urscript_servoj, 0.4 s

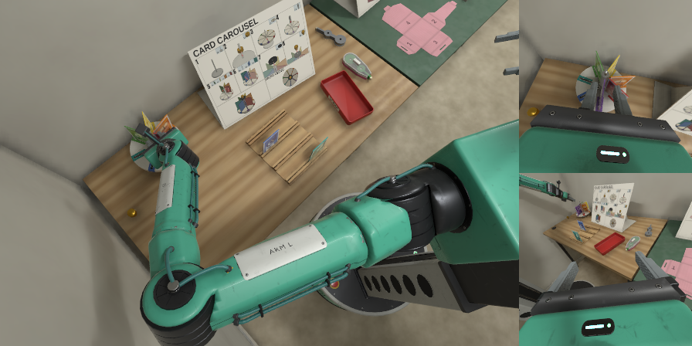R joints -14 39 35 125 -69 85 -48, 400 -342 1037, 35 87 -35, 92 -39 -5, 110. L joints 32 103 -62 108 29 -29 -96, 501 692 954, 69 34 -64, 45 -90 0, 30. Torso joints 655. Base. Camera 44 526 1767, 31 -10 -95, -32 -95 0
servoj([-0.2451, 0.6771, 0.6043, 2.1888, -1.2021, 1.4761, -0.8335]) # right
rq_move(0) # right
servoj([0.5502, 1.7954, -1.0787, 1.8866, 0.4985, -0.5020, -1.6754]) # left
rq_move(185) # left
set_torso([0.655])
set_base([0.000, 0.000, 0.0000])

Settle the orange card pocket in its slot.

servoj([0.5478, 1.8020, -1.0728, 1.8912, 0.5079, -0.5012, -1.6805]) # left
set_base([0.000, 0.000, 0.0004])
